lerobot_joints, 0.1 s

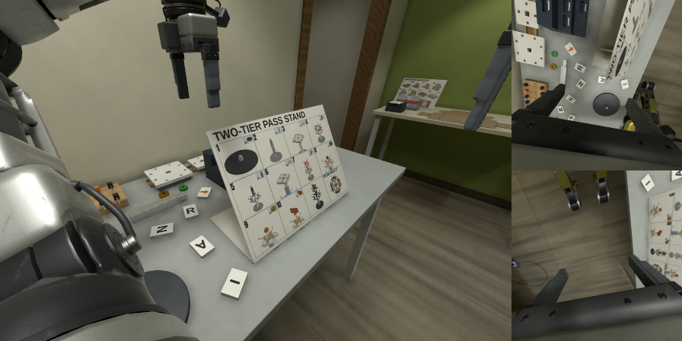R joints 124 4 -79 63 -63 115 -111, 404 11 1105, 0 0 -100, 0 100 0, 110. L joints 13 124 11 90 126 -112 7, 292 451 1092, 0 0 -100, 0 -100 0, 110. Torso joints 257. Base. Head 48 29. Camera 101 68 1157, 58 65 -49, 74 -67 0
{"right_j1.pos": 124.1, "right_j2.pos": 3.7, "right_j3.pos": -78.9, "right_j4.pos": 63.0, "right_j5.pos": -63.0, "right_j6.pos": 115.4, "right_j7.pos": -111.1, "right_grip.pos": 100, "left_j1.pos": 13.4, "left_j2.pos": 123.9, "left_j3.pos": 11.2, "left_j4.pos": 90.4, "left_j5.pos": 126.0, "left_j6.pos": -112.3, "left_j7.pos": 7.1, "left_grip.pos": 100, "t1.pos": 257.5, "forward.pos": 0.0, "left.pos": 0.0, "turn_left.pos": 0.0, "pan.pos": 48.1, "tilt.pos": 29.1}

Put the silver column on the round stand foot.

{"right_j1.pos": 124.2, "right_j2.pos": 3.6, "right_j3.pos": -78.9, "right_j4.pos": 62.7, "right_j5.pos": -63.0, "right_j6.pos": 115.5, "right_j7.pos": -111.2, "right_grip.pos": 100, "left_j1.pos": 13.0, "left_j2.pos": 124.9, "left_j3.pos": 9.3, "left_j4.pos": 88.9, "left_j5.pos": 126.2, "left_j6.pos": -111.9, "left_j7.pos": 5.2, "left_grip.pos": 64, "t1.pos": 256.0, "forward.pos": 0.0, "left.pos": 0.0, "turn_left.pos": 0.0, "pan.pos": 48.1, "tilt.pos": 29.1}
